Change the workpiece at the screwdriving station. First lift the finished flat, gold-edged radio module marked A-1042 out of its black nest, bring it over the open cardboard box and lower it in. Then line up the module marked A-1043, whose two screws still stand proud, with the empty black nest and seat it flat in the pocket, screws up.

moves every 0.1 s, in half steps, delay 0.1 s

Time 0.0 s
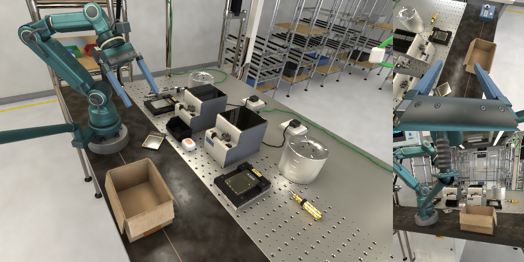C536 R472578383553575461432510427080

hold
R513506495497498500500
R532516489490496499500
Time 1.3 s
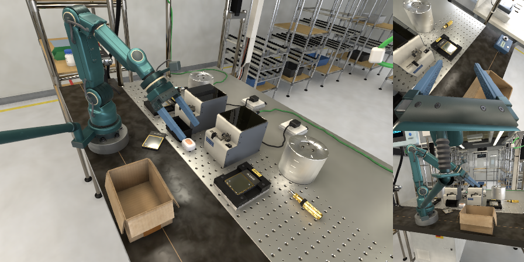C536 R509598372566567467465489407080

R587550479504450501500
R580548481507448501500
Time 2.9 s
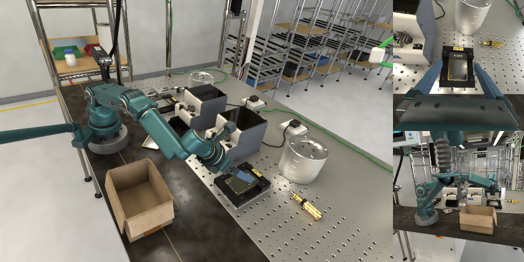C536 R546623365564569533552493415080

hold
R501500499
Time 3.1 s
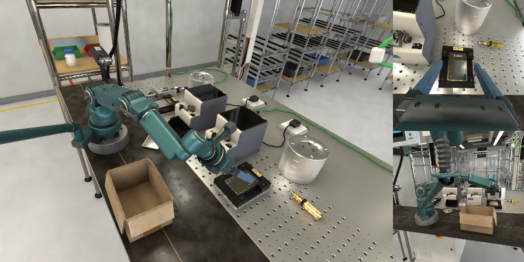C536 R546624365564569533552492415080

hold
hold
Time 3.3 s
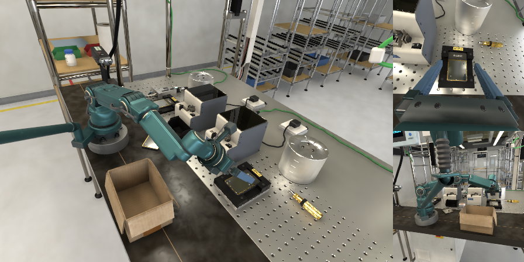C536 R546623365565569533552492415080

hold
R504516501
R507532501499500501500
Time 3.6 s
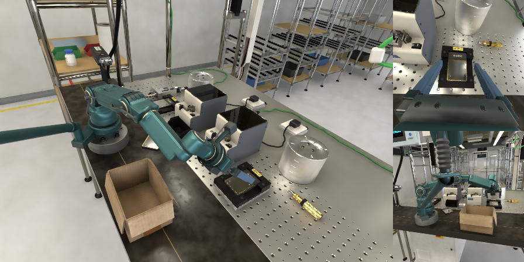C536 R546624365565569533552492415080

R511550502
R511556502497500503500
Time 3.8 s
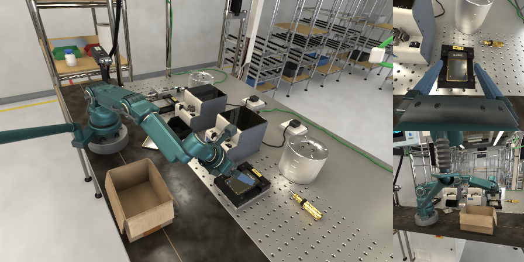C536 R547628365564569533552492415080

R511550502
R507538501
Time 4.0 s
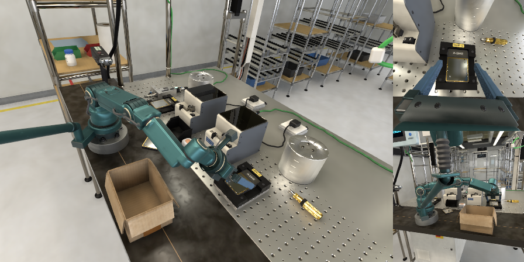C536 R548632365564570533552492415080

R504526501
R503518500
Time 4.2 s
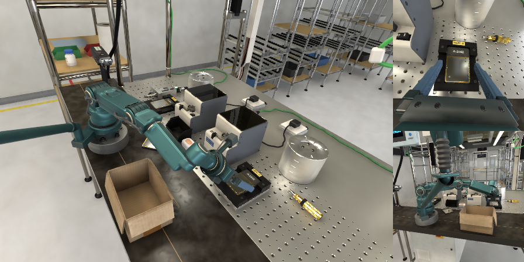C536 R548635365563570532552492415080

R501512501
hold
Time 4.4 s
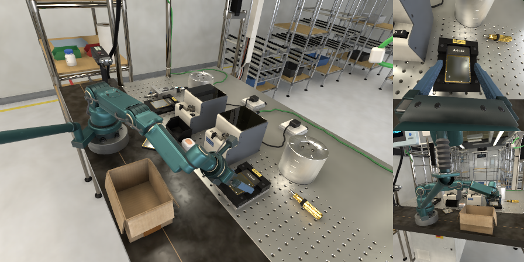C536 R548636365564570532552492415080

hold
R500500500500500500460
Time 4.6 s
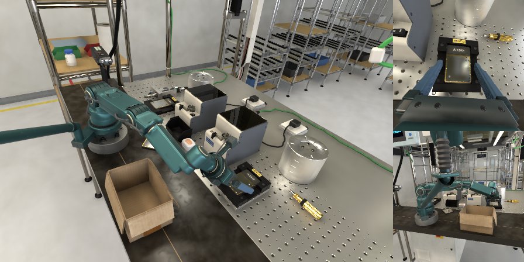C536 R548636365563570532552492415080

R500500500500500500460
R500500500500500500460
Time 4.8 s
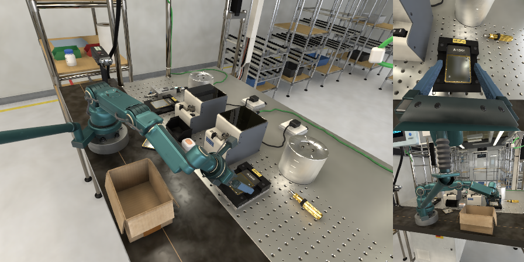C536 R548636365564570532552492415066

R500500500500500500490
R500498500500500500490
R500492500500500500490
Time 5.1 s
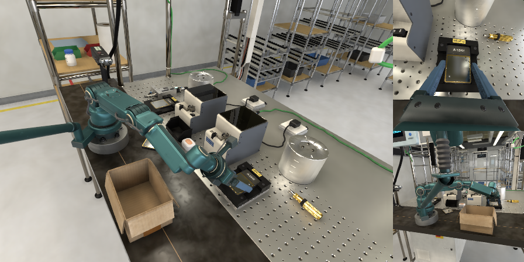C536 R548636365564570532552492415066

R500482500
R500466500
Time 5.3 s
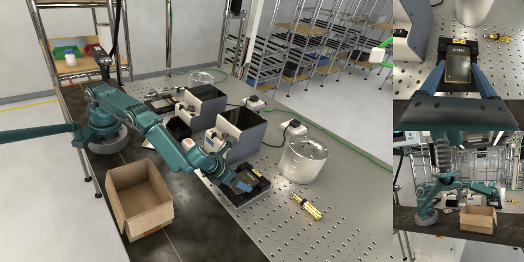C536 R548635365563570532552492415066

R500456500
R500464500
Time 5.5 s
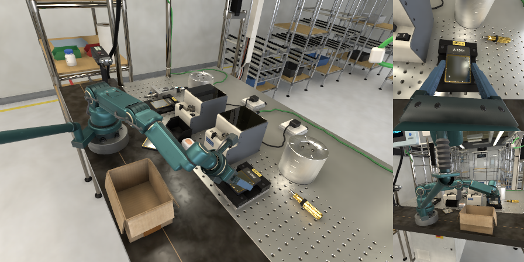C536 R548632365564570532552492415066

R500478500
hold
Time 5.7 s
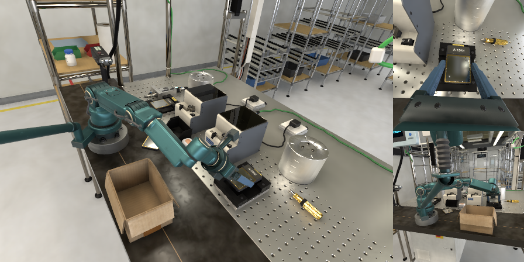C536 R548629365563570532552492415066

hold
hold
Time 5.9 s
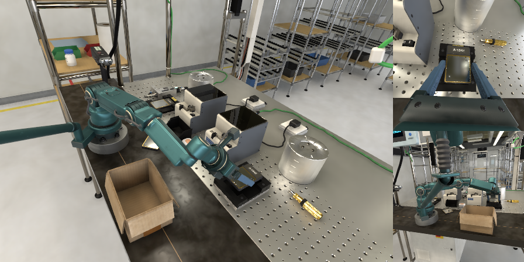C536 R548629365564570532552492415066

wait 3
R494494492500506503500
R488486484503514506500
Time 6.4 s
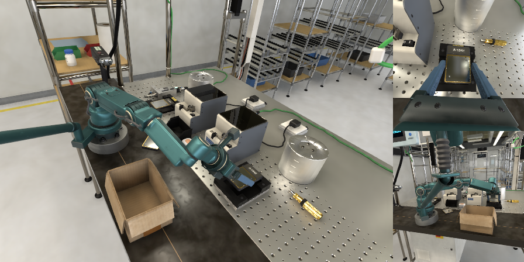C536 R548629365563570532551492415066

R475476472503526508500
R463466464503536511500
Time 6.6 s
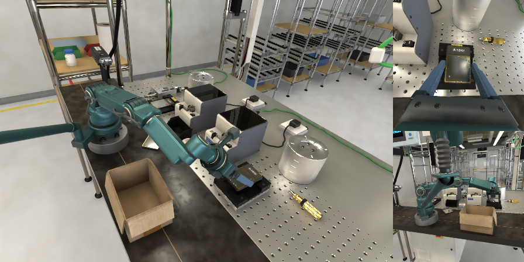C536 R547627363564571529546494412066

R448460459503546511500
R438456455501552511500
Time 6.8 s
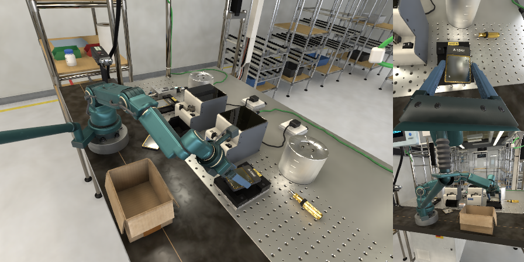C536 R543624360565573522535496407066

R428456454499560510500
R420456454498564509500
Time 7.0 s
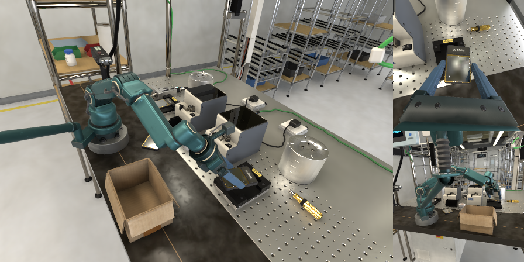C536 R538620356565575511520497402066

R414458457496568507500
R406460461495568506500
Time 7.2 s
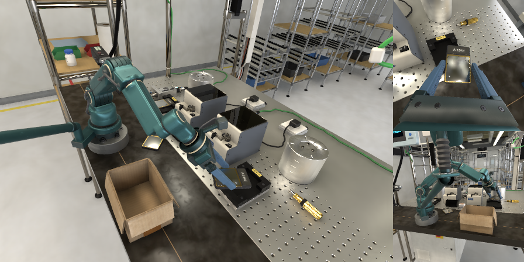C536 R531617352565576498501496400066

R401464464495570506500
R394468466494570503500
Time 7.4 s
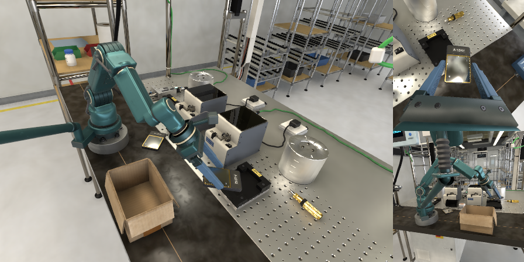C536 R523613349562577484482494402066

R385474469496570502500
R375480471497570500500
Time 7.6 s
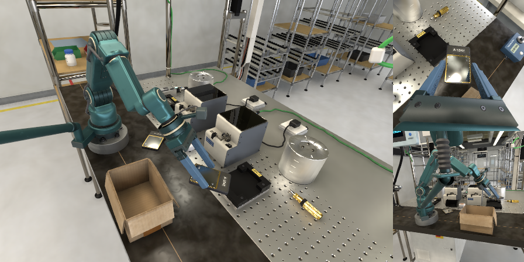C536 R515611346557577471462493408066

R368486472499570499500
R363492476500568497500
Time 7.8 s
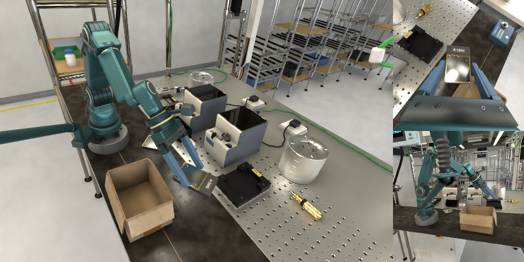C536 R504609344550576460445492417066

R362500480501566496500
R363506484503564494500
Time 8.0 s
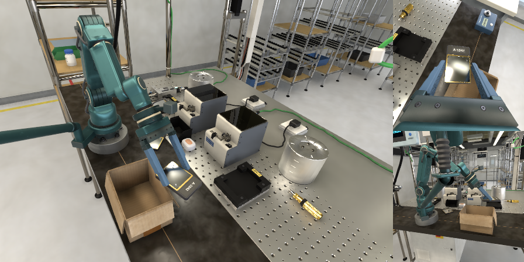C536 R493608342543575451430493429066

R382510487504554496500
R409510490503542497500
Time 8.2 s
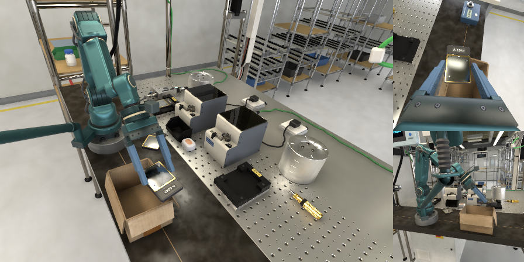C536 R483608341536575445419496441066

R443510494503526500500
R470506497
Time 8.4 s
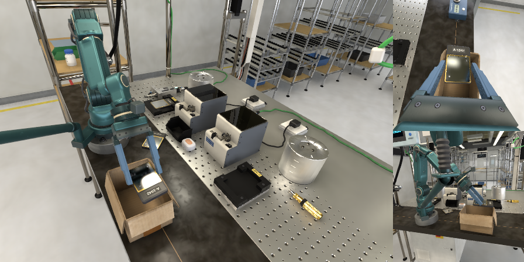C536 R477609340532575442414497449066

R489504498501506501500
hold
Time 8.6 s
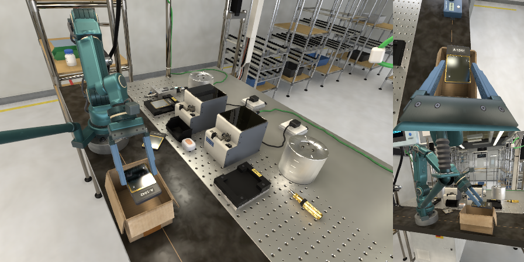C536 R475610340531575442413497450066

hold
hold
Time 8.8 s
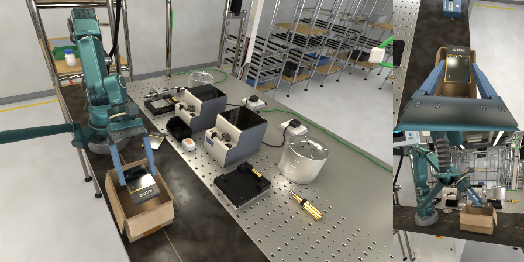C536 R475610340530575442413497451066

hold
R500518500504500504500
R500538503512498508500
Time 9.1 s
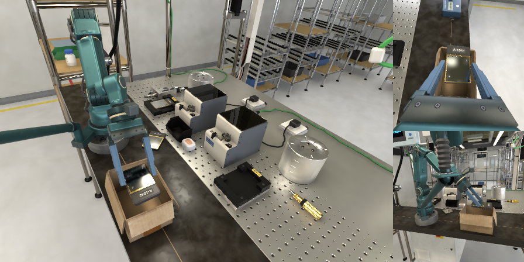C536 R475610340530575442413497451066

R500562503517496510500
R500578503520496513500
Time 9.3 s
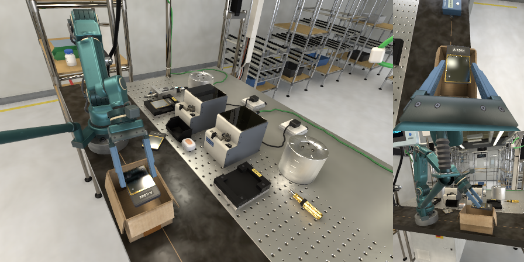C536 R475613340529578444414497450066

R499588501522494515500
R499590501522494515500
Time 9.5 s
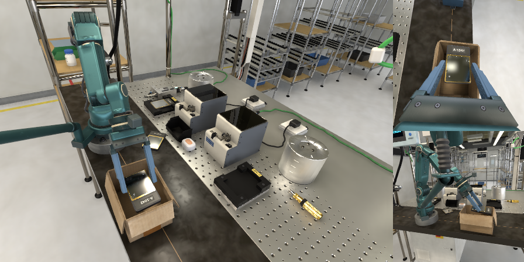C536 R475620340527582450414496449066

R499580501520494513500
R497568503517494510500
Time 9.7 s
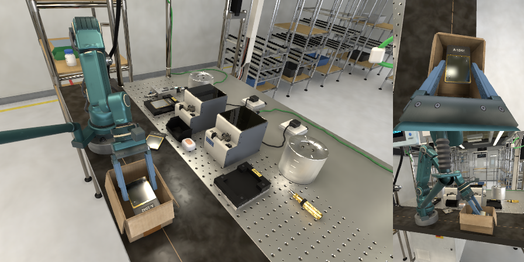C536 R475628340524586456415496447066

R497550503512496508500
R497538503507496507500
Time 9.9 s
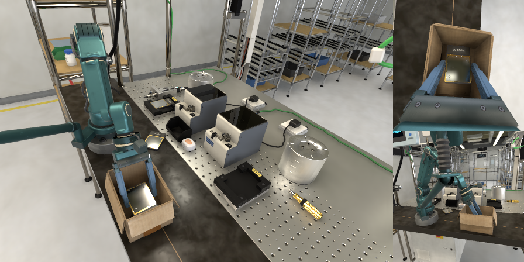C536 R475633340522589460416496445066

R497530503506498505500
R497528506507498504500
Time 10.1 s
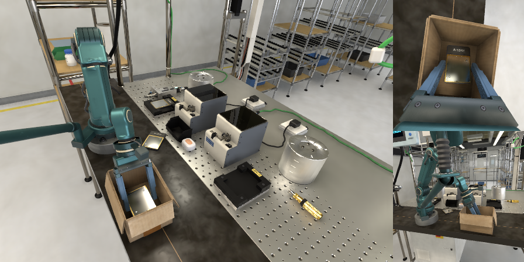C536 R475636340521590462417496444066

R497526506507498504500
R496524504507498504500
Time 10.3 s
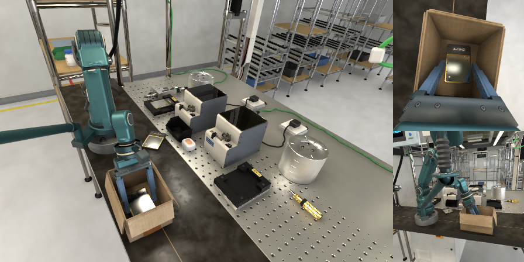C536 R475638341520591464417496444066

R497518503
hold
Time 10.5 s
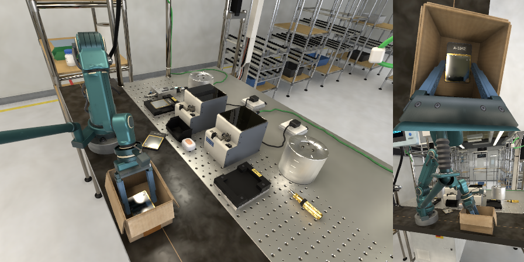C536 R474640341519592466418496443066

hold
hold
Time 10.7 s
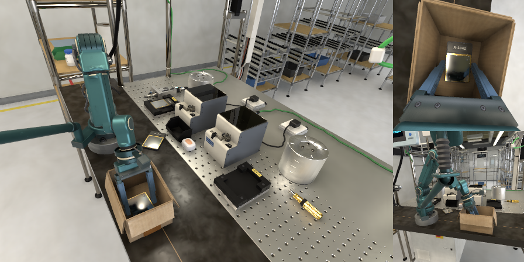C536 R474641341519592466418496443065

hold
R499502501501500501514
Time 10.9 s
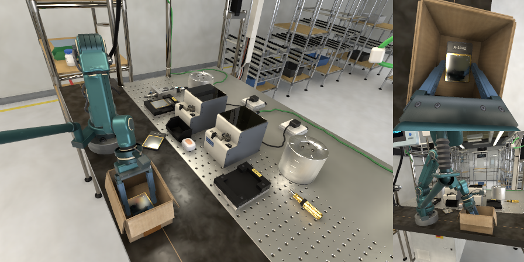C536 R474641341519592466418496443065

R499502501501500501505
hold
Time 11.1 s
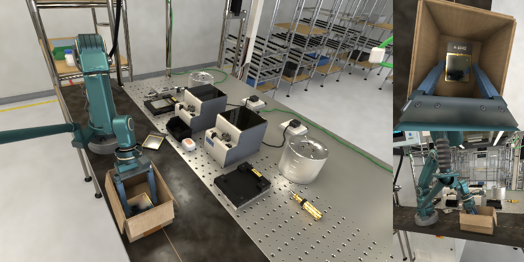C536 R474641341519592466418496443078

hold
hold
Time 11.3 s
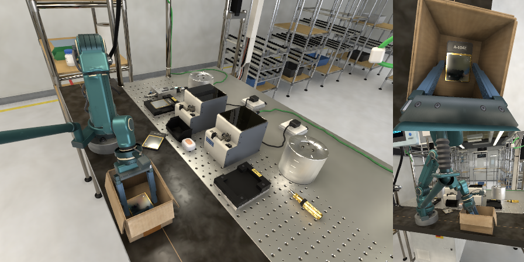C536 R474641341519592466418496443070

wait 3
R503486497497500497500
R505468494493502496500
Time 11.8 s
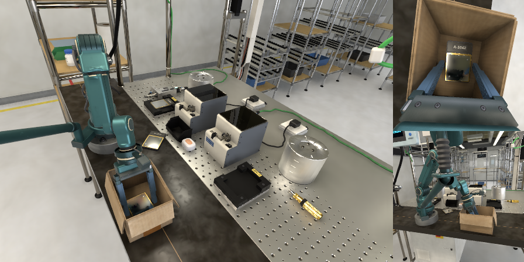C536 R474641341519592466418496443070

R505442494487504491500
R505418494480508487500
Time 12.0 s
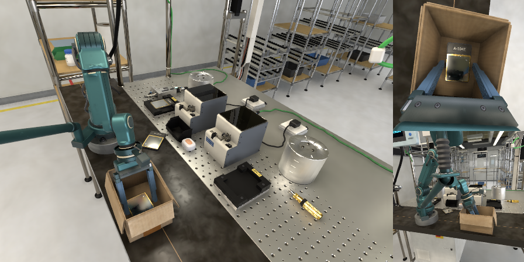C536 R475638341520591464417496444070

R505388494472510483500
R503370497468510479500
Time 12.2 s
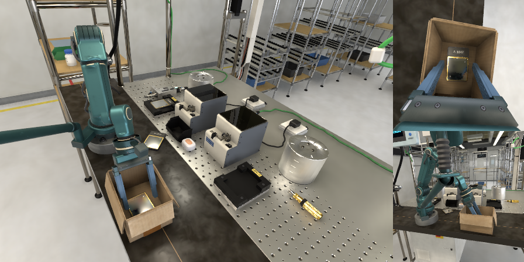C536 R475629340524587456416496447070

R506370500468512476500
R507386501471514476510
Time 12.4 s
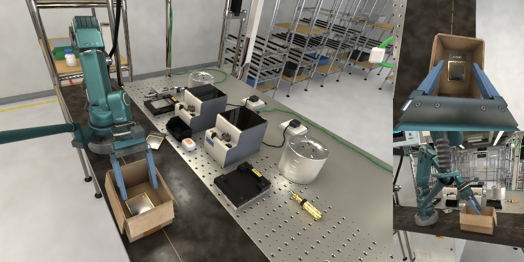C536 R475617340528581448414497449070

R509424502480518477500
R506460503489524479500
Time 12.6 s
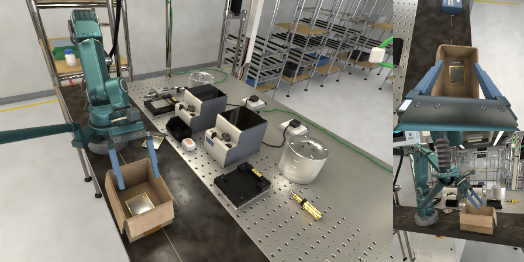C536 R476610340531574441411500454080

R507484507498530479500
R508492510503536479500
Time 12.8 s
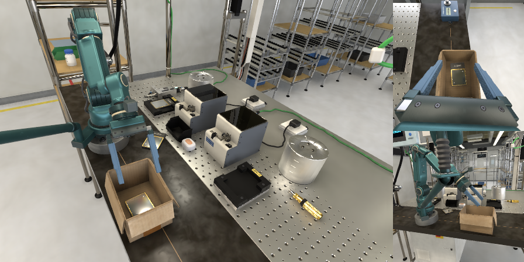C536 R477608340531571437408505460080

R506496517507542477500
R501498523510548477500
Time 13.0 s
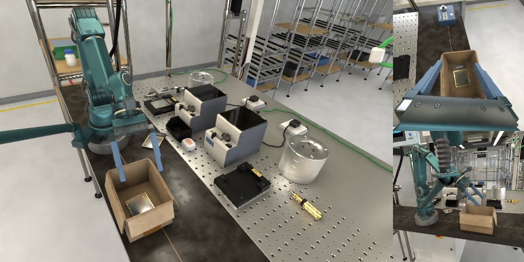C536 R478607341529570435405511470080

R496502531513556477500
R491504540516560477500
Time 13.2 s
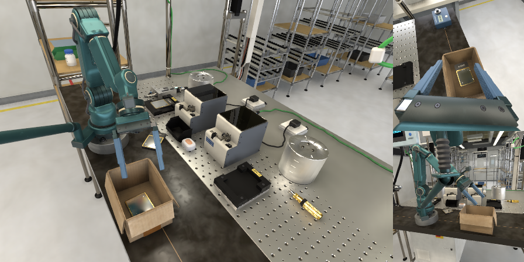C536 R478607343524571433403519485080

R488504552520568475500
R485506562524576473500
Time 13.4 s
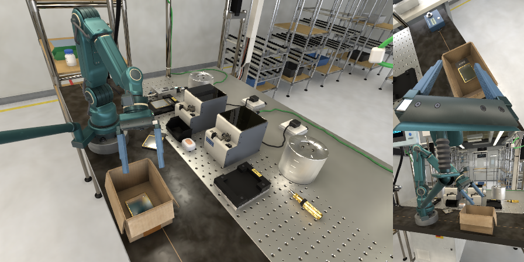C536 R477607347517572433403526504080

R484508569526584475500
R482510576529588477500
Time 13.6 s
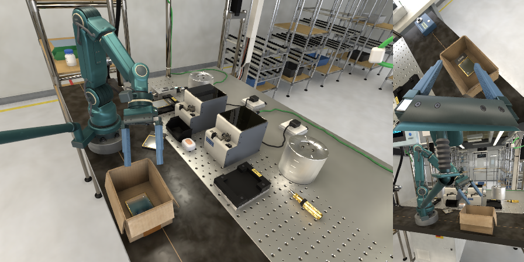C536 R476607352508576435409532527080

R485512579530590479500
R485514579532590480500
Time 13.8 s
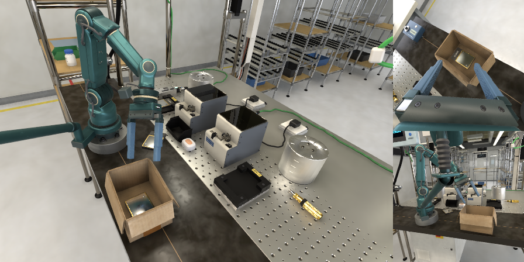C536 R474608358497581441421535551080

R488516576529592483500
R489516574528592485500
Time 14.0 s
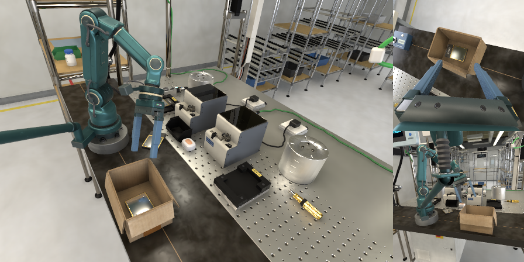C536 R473609364487586450439533572080

R491518573528592487500
R492520571529592489500
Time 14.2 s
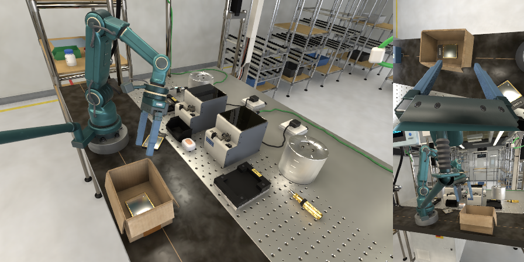C536 R472610370479590461462529588080

R492522568529592491500
R495524568531592493500
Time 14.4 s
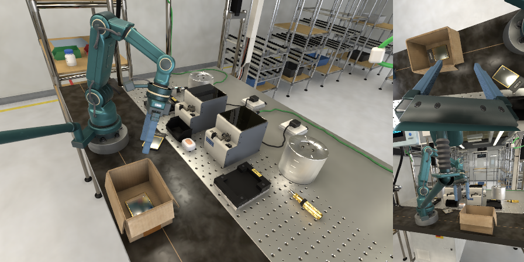C536 R472612375475592471481524595080

R495528568534592496500
R496532567535592497500
